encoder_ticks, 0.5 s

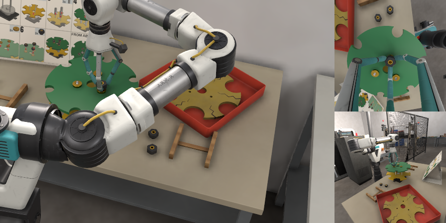R joints 115 47 -98 111 -75 92 115, 449 -134 200, 0 1 -100, -61 79 1, 27, tips 0 -20 199, 18 9 199, -17 10 199. Torso joints 290. Base. Camera -632 -438 1140, 73 6 -68, 14 -99 7
3356,2587,939,3308,1197,3093,3359,27,0,-20,199,18,9,199,-17,10,199,290,0,0,2048

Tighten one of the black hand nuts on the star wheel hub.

3388,2582,896,3307,1212,3071,3948,28,0,-21,199,19,10,199,-19,10,199,291,0,0,2048
